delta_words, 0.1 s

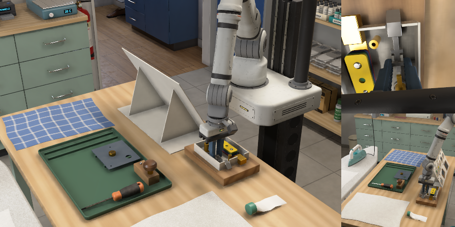R 131 881 1340, -3 100 0, -85 -2 -52, 17. Base. Camera 933, -1 47 88, 100 2 0

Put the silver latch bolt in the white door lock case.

R right 0 tipaway 0 open 15
